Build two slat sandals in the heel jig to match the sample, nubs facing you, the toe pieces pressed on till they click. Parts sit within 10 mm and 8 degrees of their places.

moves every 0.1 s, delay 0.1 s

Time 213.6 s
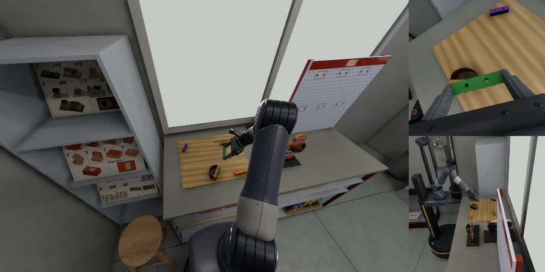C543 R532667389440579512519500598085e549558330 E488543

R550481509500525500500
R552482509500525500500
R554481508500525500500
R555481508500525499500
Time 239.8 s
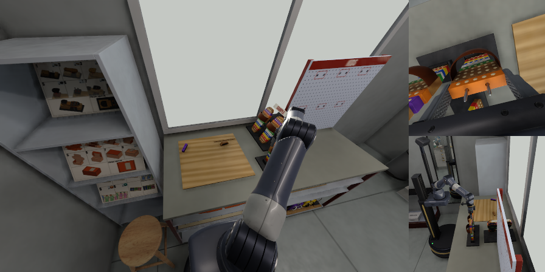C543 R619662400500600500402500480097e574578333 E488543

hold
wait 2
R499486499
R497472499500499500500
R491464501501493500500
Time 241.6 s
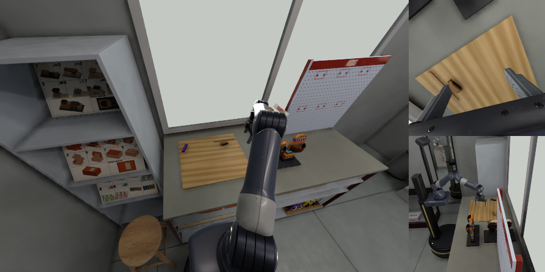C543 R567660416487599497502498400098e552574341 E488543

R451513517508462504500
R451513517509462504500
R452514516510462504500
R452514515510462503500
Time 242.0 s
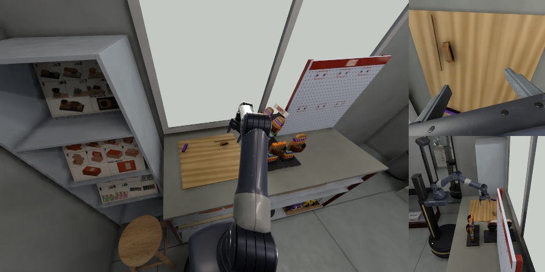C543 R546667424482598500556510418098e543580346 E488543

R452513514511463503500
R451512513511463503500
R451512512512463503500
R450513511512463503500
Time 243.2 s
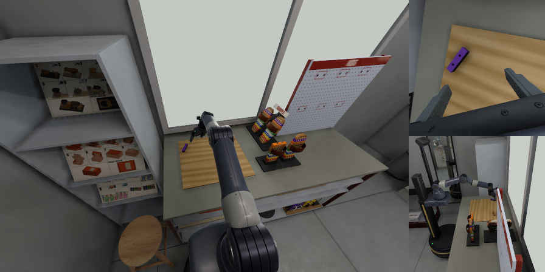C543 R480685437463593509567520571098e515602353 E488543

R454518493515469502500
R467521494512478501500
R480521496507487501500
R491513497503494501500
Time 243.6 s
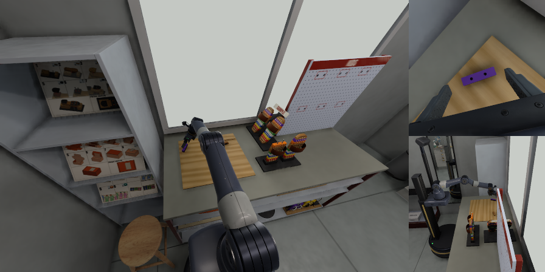C543 R461693436457590511531503595098e506609353 E488543

R498504499
hold
hold
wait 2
R502498499
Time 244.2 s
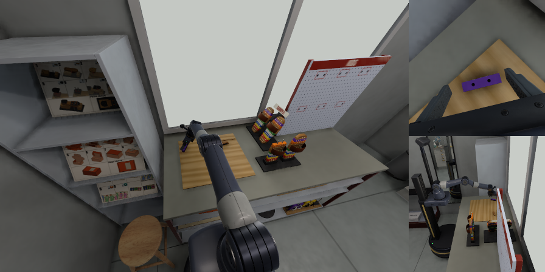C543 R458697435456589511526500597098e505613353 E488543

hold
R502499500
hold
R501499499
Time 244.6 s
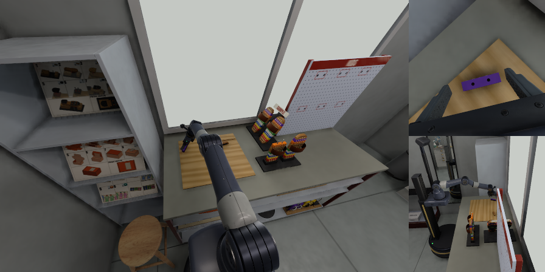C543 R459697435456589511526500597098e505612353 E488543

hold
R500505500
R500516502501501500500
R500523502
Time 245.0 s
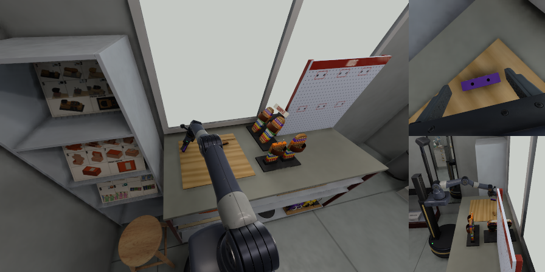C543 R459698436456589512526500597098e505614353 E488543

R500523501
R500517499
R501508499
hold
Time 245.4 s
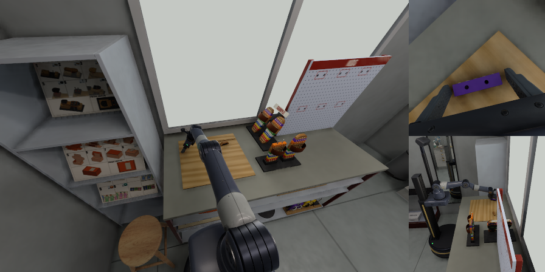C543 R459708436456589512527500596098e505623353 E488543

hold
R501499499500500500472
hold
hold
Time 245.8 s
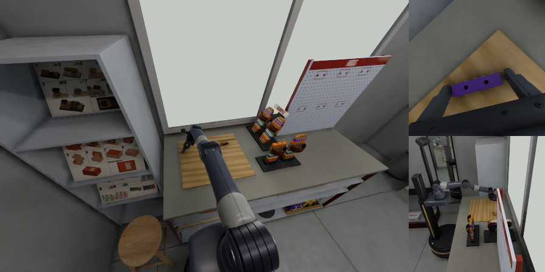C543 R459708436456589512527500596092e505624353 E488543

hold
hold
hold
R500494499
R500485500
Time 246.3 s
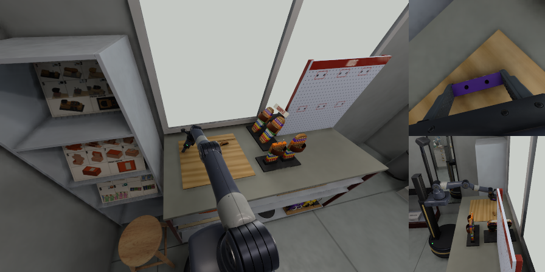C543 R459708436456589512527500596081e505624353 E488543

R500476501
R501471500
R501470500
R501473499
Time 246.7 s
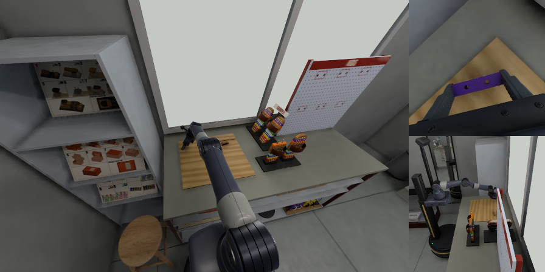C543 R459699437456589513527500596081e505616353 E488543

R501481498
hold
R500498499
hold
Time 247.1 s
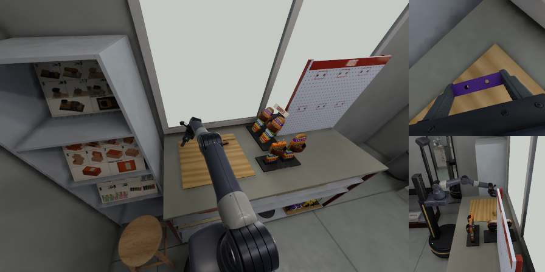C543 R459692437456589512527500596081e505610353 E488543

hold
R501499499 B500496500
B499485500
B499470501
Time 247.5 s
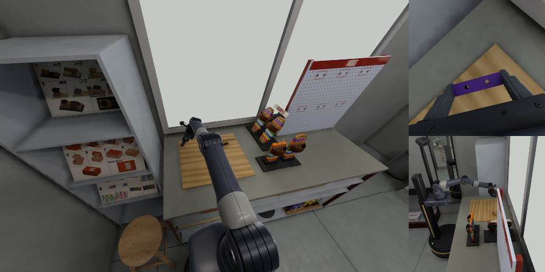C543 R459692437457589512527500596081e507610353 E488543

B499457502
B498448502
B498444501
B498446501
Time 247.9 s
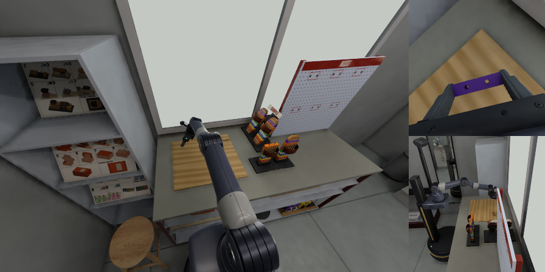C543 R459692437456589512527500596081e506610353 E488543

B498454501
B499464501
B499478501
hold
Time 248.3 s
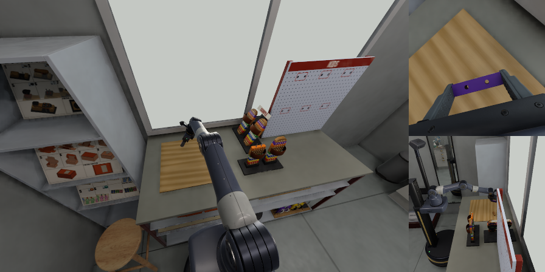C543 R458691437456589512527500596081e505610353 E488543

hold
hold
hold
hold
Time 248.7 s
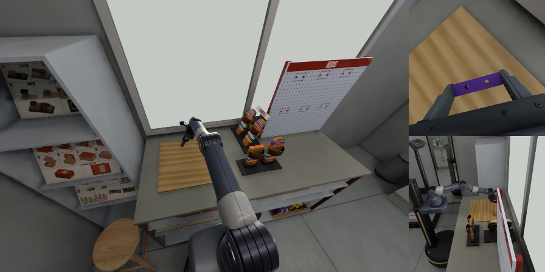C543 R459692437456589512527500596081e506610353 E488543

hold
hold
R515493495499503500500
R531486490496507500500
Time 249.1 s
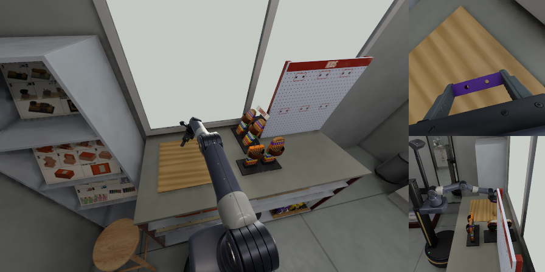C543 R459692436456589512527500596081e505610353 E488543

R543480485491516499500
R549480482485527497500
R547481483481535496500
R541485486480539496500
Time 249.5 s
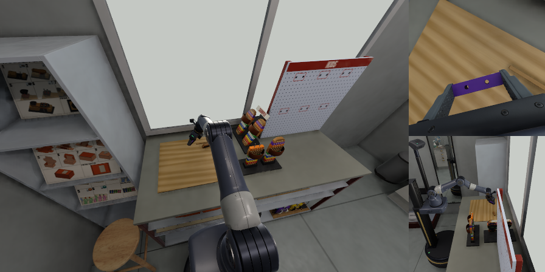C543 R478684430462592511555513582081e513592351 E488543

R537485487481541495500
R536484486482541495500
R537484486482542494500
R536485486483542493500
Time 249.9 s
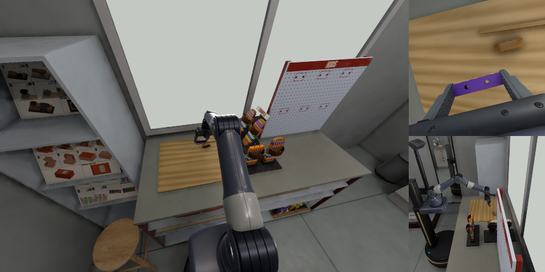C543 R494677424473596504592525529081e519582348 E488543

R536484487485543493500
R537485487486543492500
R538485485486543491500
R537485485487543491500
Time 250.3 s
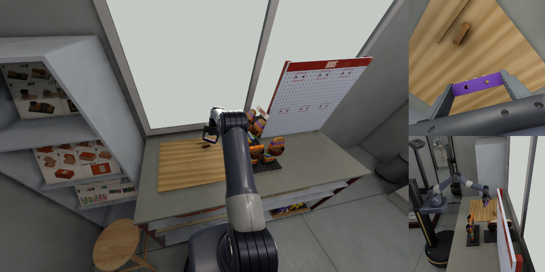C543 R510671419484599496592513462081e524577345 E488543

R536485485489543490500
R535485485490542489500
R536484486490543488500
R536484488490543487500
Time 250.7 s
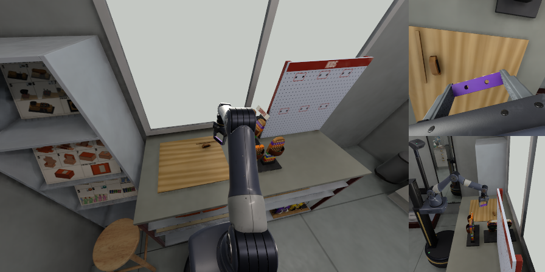C543 R525665412493599487550492414081e529572343 E488543

R537483487491544486500
R536484485492543486500
R537484485493543485500
R536484485494542484500
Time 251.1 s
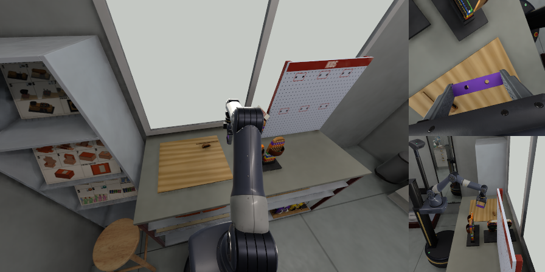C543 R541658407501597475483476404081e534571342 E488543

R535484485494541483500
R536484486494542482500
R538484487495541481500
R542482486495540480500
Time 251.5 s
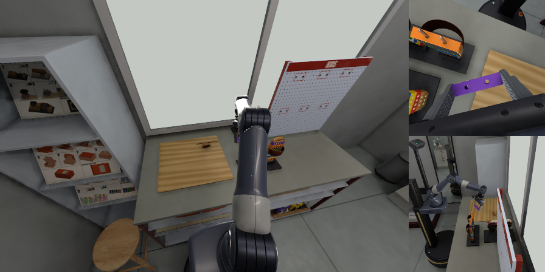C543 R557651401506593464425481437081e540571342 E488543

R544481485496533483500
R545482485497526487500
R536491487498515492500
R525501490499506497500
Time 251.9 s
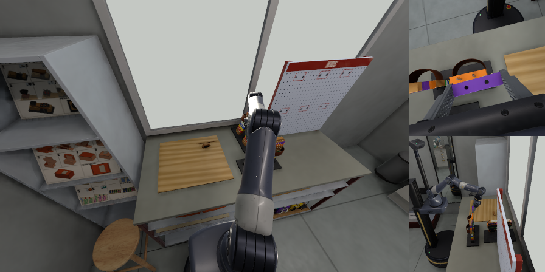C543 R576643395508589456402498478081e548573341 E488543

R513504494
hold
hold
hold
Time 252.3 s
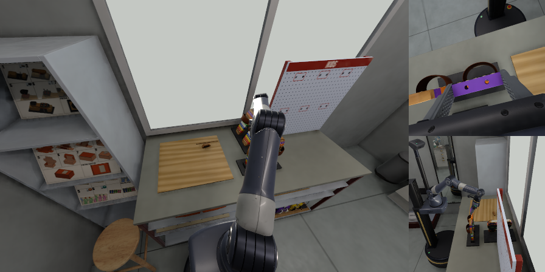C543 R581645393508589455402500481081e552573340 E488543

hold
hold
R499500499
R498500499
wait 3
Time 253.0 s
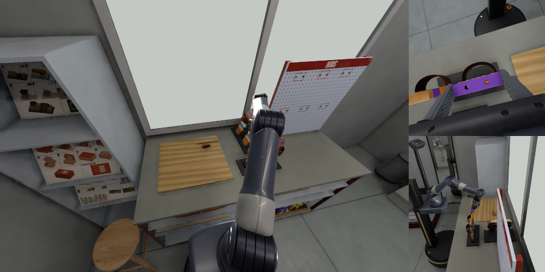C543 R580645393509589455402499480081e552573340 E488543

R501503496
R502507495501500499500
R502508496
R501506498
R500507499
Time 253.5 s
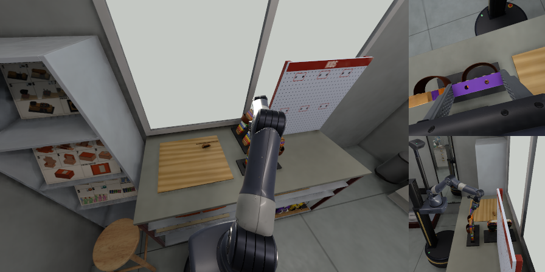C543 R581648392509589456402500480081e552572340 E488543

R500508499
R500506498
hold
hold
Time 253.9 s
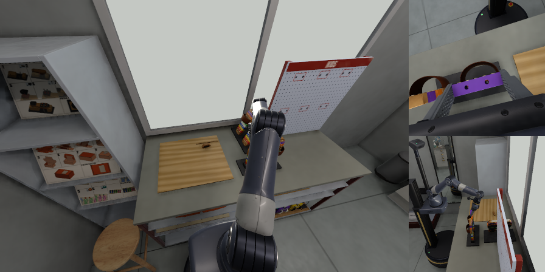C543 R581651392509589456402500480081e552573340 E488543

hold
R500507499
R500514499
R500513499
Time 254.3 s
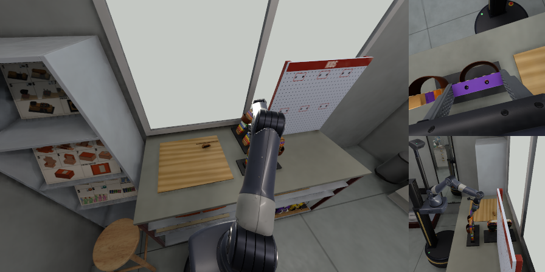C543 R581654392509589456402500480081e552574341 E488543

R500507498500500500514
R500503498500500500512
hold
hold
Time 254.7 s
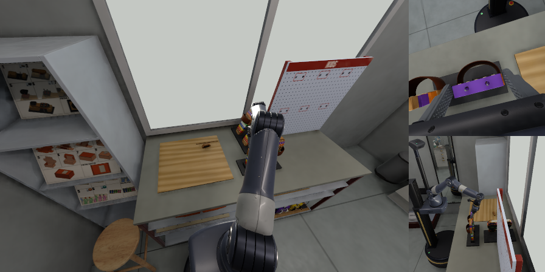C543 R581656391509589455402500480093e552575341 E488543

hold
hold
R497488505
R492480512500499501500
R480490518501493503500
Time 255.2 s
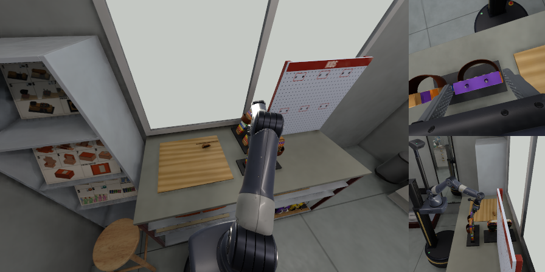C543 R579652394509589456402500480093e551576342 E488543

R469506521502485506495
R465515522503474510500
R465518521505465514500
R468517518505461515500
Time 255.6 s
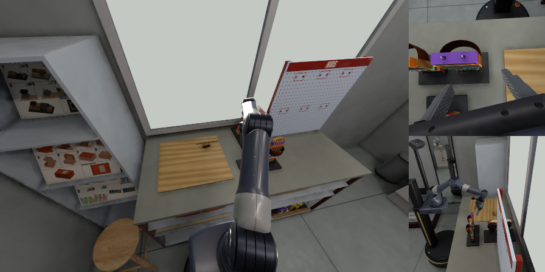C543 R567656403511592461413490452088e546579345 E488543

R472514516505460514500
R473513516506459514500
R472513516506459513500
R472514516506459511500
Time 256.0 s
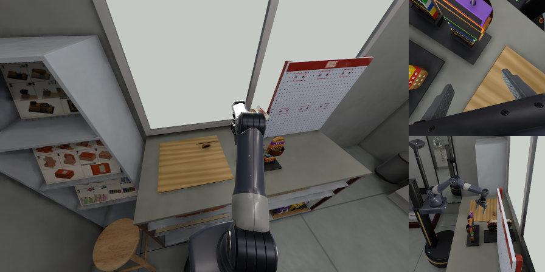C543 R554663411510597476460482410088e540578346 E488543

R471514517506458510500
R471515517506457508500
R471515517506458507500
R472516516506457507500
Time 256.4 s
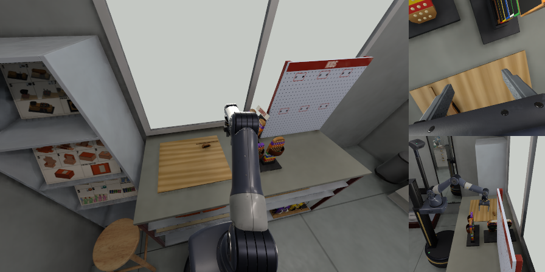C543 R542670419508599490524488404088e534578346 E488543

R472516516507457506500
R471516517508457504500
R471516517508457503500
R471516517508457502500
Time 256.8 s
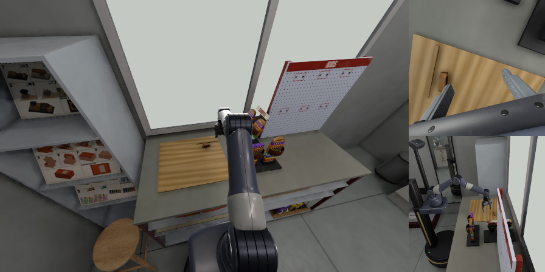C543 R529677426503600503578500437088e529581348 E488543

R470514518509457500500
R470514517510458499500
R470515516510459499500
R468521518510463498500
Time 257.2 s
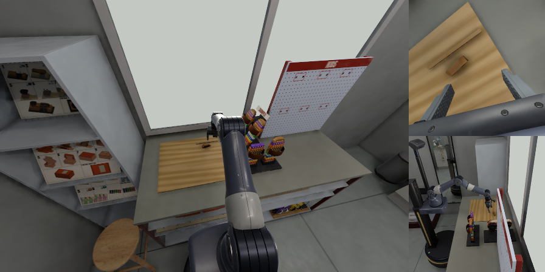C543 R516684434496599516600504497088e524586350 E488543

R467525519509469498500
R473526514506481498500
R484522508502493499500
R493513503
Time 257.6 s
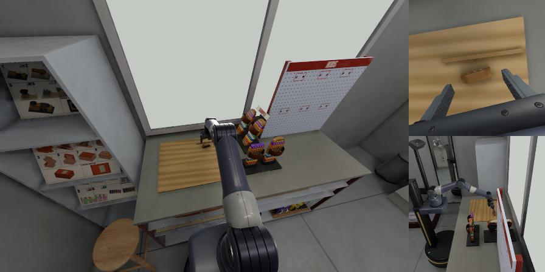C543 R504695441491597524594500535088e519597353 E488543

hold
R500498500501500501500
hold
hold
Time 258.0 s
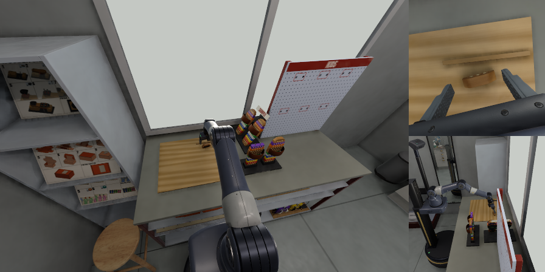C543 R503697442491597524593500536088e518601354 E488543

hold
hold
R501499499
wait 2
R502510498
R502522497500501500500
R502526498
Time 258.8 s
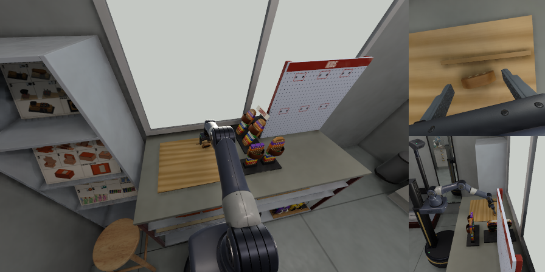C543 R503700442491597524594500535088e518602354 E488543

R501521499
R501512499
hold
R500499499
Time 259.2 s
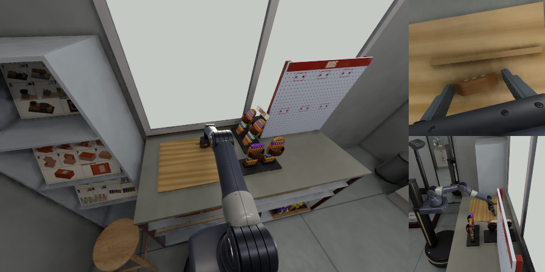C543 R503708442491597524594500535088e518608355 E488543

R500499499500500500472
hold
hold
hold
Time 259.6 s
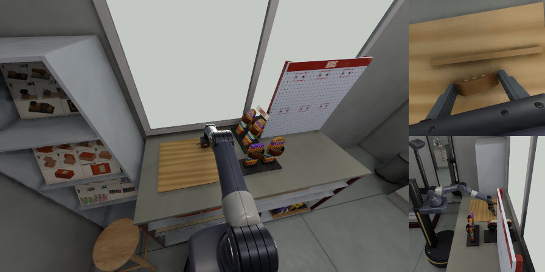C543 R503708442491597524594500535072e518608355 E488543

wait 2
R500498499
R500491500
R500481500
R500473500
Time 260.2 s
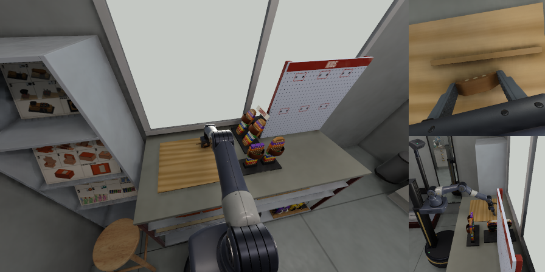C543 R503707442491597524594500535071e518607355 E488543

R500468501
R500471500
R500477499
R501486499
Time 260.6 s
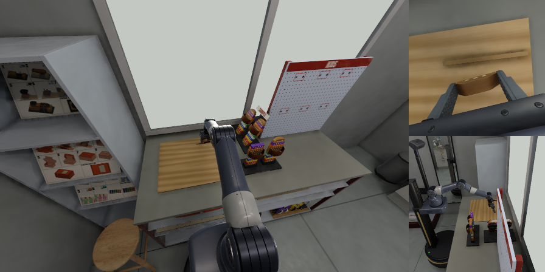C543 R503695442491597524594500535071e518599353 E488543

hold
hold
hold
R511492492500503500500
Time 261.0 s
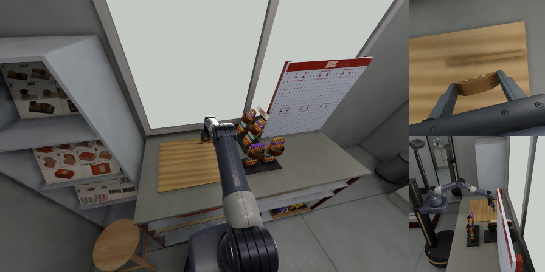C543 R503692442491597524594500535071e518597353 E488543

R524485485498509501500
R532478480496521503500
R535477478493532504500
R534477479492539504500
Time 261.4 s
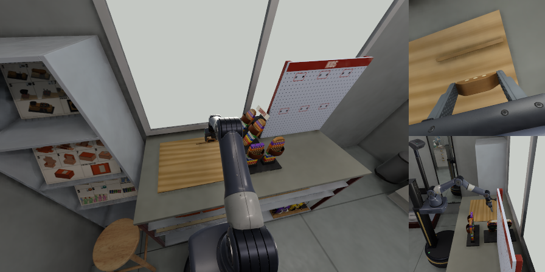C543 R513685436493597522599504512071e522587350 E488543

R532479481491543504500
R531480481492543503500
R531479480492544502500
R530479479493544501500
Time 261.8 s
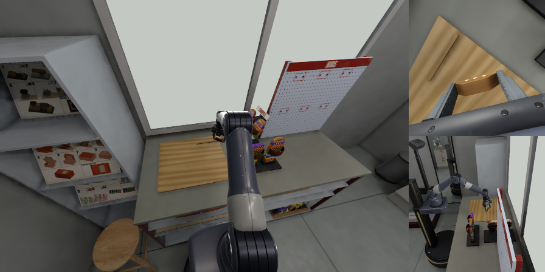C543 R527676427499599512586507450071e528578346 E488543

R529479477493544500500
R530480477494545500500
R529482478495544499500
R529481479495543498500
